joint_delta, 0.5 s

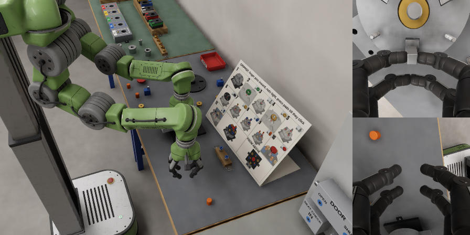R joints 40 -23 84 48 127 139 -78, 386 -459 124, 0 0 -100, -96 27 0, 26, tips 18 -21 147, 18 21 147, -18 21 147, -18 -21 147. L joints -47 36 19 47 132 129 -30, 470 -210 91, 1 3 -100, 86 -50 -1, 7, tips 18 12 130, 18 -11 130, -18 -6 131, -18 5 131. Torso joints 791. Base. Camera 135 -1057 1012, 25 67 -70, 94 -35 -1

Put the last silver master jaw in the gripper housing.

R500500500500500500500501t500500500i500500500m500500500r500500500 L499496497503503494505493t500494497i500509496m500509494r500491495 B500500500
